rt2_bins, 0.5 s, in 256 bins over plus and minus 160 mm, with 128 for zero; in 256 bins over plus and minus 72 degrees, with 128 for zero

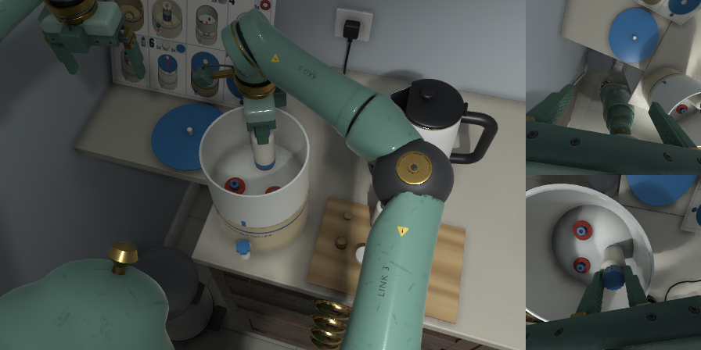R 540 -72 240, 0 0 -100, 97 23 0, 29. L 560 189 352, 0 0 -100, 0 -100 0, 110. Camera 60 -184 919, 49 12 -86, 14 -99 -6

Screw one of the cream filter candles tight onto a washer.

0 128 128 127 128 128 62 255 128 128 128 128 128 128 0
